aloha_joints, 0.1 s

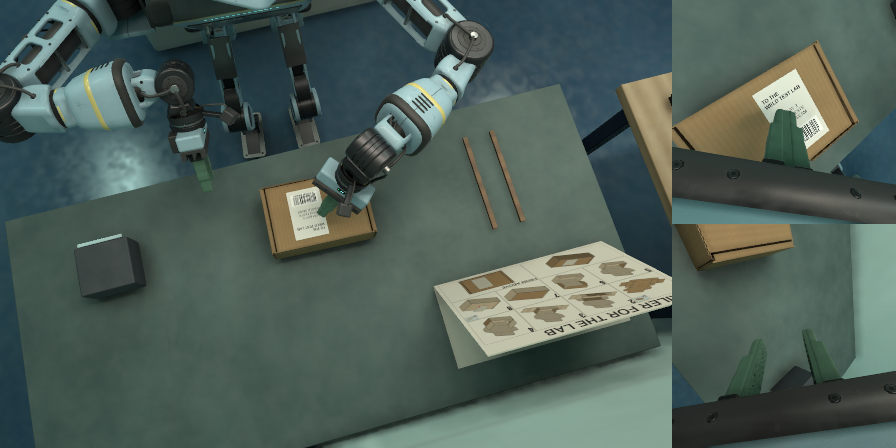R joints 136 41 -91 135 59 -91 4, 493 -139 984, 71 0 -71, 71 0 71, 40. L joints 121 35 -79 93 95 -70 16, 595 86 946, 20 -47 -86, -68 -70 22, 0. Torso joints 336. Base. Camera 844 50 1986, -20 5 -98, 21 98 1
[2.107, 0.618, -1.373, 1.620, 1.651, -1.229, 0.271, 0.00, 2.375, 0.717, -1.592, 2.362, 1.021, -1.594, 0.071, 0.37, 0.336, 0.000, 0.000, 0.000]

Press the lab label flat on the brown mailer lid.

[2.062, 0.536, -1.394, 1.541, 1.596, -1.179, 0.265, 0.00, 2.376, 0.717, -1.591, 2.362, 1.022, -1.594, 0.070, 0.37, 0.336, 0.000, 0.000, 0.000]
